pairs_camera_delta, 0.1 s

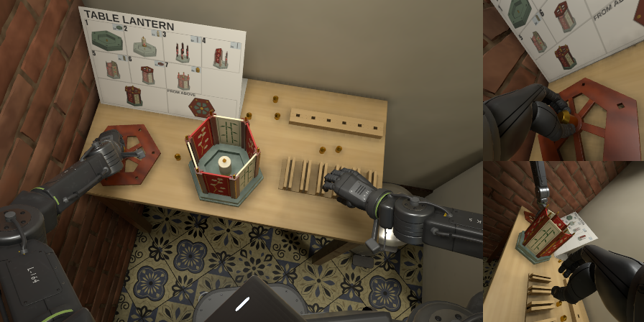R 210 74 895, -15 13 98, -72 -69 -2, 25, tips 12 21 104, 17 58 106, 3 58 105, -10 58 102, -23 60 92. L -336 -31 1105, 0 34 94, 34 88 -32, 17, tips 13 -22 105, 20 -51 105, 6 -53 105, -8 -33 54, -17 -33 48. Base. Camera 1063, 0 -34 -94

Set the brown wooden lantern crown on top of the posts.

R: position x=+0 y=+0 z=+0 grip=+1 thumb thumb_x=+0 thumb_y=+0 thumb_z=+0 index index_x=+0 index_y=+0 index_z=+0 middle middle_x=+0 middle_y=+0 middle_z=+0 little little_x=+0 little_y=+0 little_z=+0 | L: position x=+0 y=-5 z=-15 grip=-15 thumb thumb_x=+0 thumb_y=-6 thumb_z=-1 index index_x=-1 index_y=+4 index_z=-1 middle middle_x=-1 middle_y=+4 middle_z=-1 ring ring_x=+0 ring_y=+0 ring_z=-2 little little_x=+0 little_y=+0 little_z=+0
